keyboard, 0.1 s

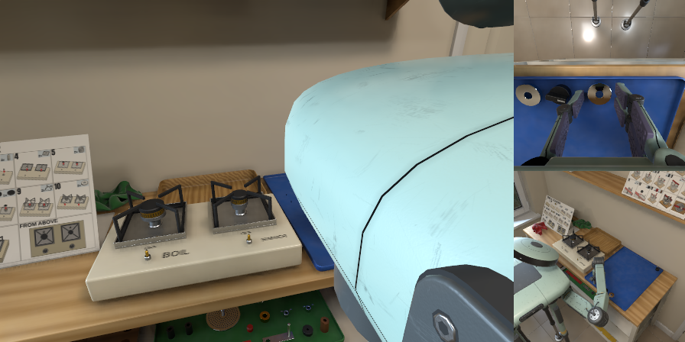R 245 410 528, 0 100 0, -98 0 -21, 51. Base. Camera 443, -1 39 92, 100 4 0

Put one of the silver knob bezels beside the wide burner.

> f3 x4
